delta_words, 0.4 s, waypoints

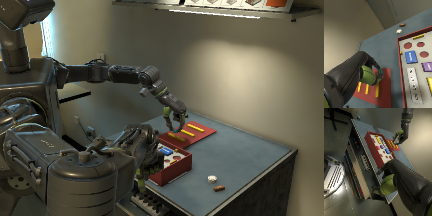R -59 535 747, 0 100 0, 14 0 99, 24, tips 15 20 124, 15 74 125, 7 44 74, -10 40 66, -22 39 60. L 41 543 1098, 0 100 1, -94 0 34, 6, tips 15 -33 124, 16 -62 125, 7 -45 63, -10 -41 56, -22 -41 51. Base. Camera 640, -1 38 92, 100 2 0

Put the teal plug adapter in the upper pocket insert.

R right 0 close 1t500499500i500500500m500500500r500500500l500500499 L left 47 up 14 near 109 cw 17 close 6t501488496i502512496m500500500r500498499l500499500 B500500500
